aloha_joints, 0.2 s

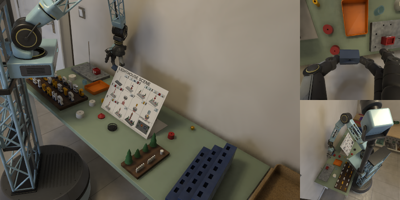R joints -6 46 29 116 -33 25 -56, 546 323 177, -6 12 -99, -40 91 13, 53, tips 0 -41 176, 30 95 176, 0 36 178, -30 95 176. Torso joints 639. Base. Camera 331 -1312 951, 24 81 -54, 97 -24 8
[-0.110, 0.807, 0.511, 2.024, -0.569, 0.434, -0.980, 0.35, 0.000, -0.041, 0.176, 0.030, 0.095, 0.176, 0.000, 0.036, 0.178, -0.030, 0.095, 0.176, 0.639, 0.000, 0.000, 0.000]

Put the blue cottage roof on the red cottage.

[-0.227, 0.824, 0.499, 2.017, -0.573, 0.412, -0.916, 0.25, 0.000, -0.034, 0.175, 0.030, 0.094, 0.177, 0.000, 0.024, 0.176, -0.030, 0.095, 0.176, 0.639, 0.000, 0.000, 0.000]
